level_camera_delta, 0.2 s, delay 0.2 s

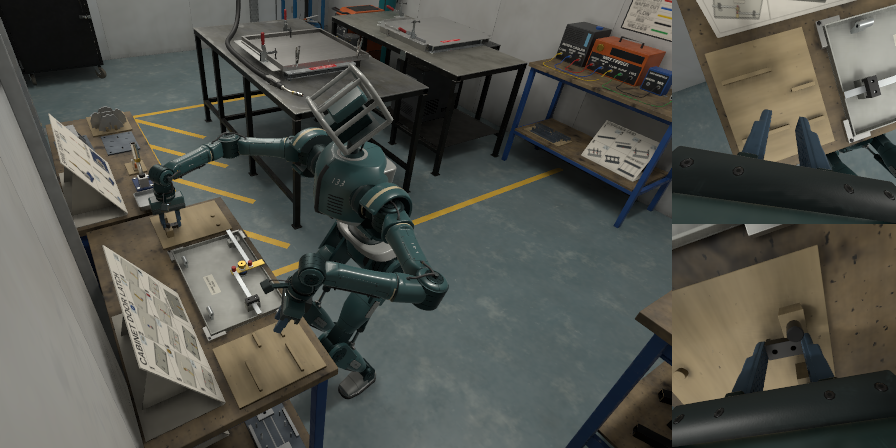R -537 1021 1259, 0 100 0, -87 0 -49, 39. L -97 917 748, -39 92 -1, -3 0 100, 30. Base. Camera 1055, 3 62 79, 100 -5 0

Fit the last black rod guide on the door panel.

R536438489500499500461 L500500500 B500500500
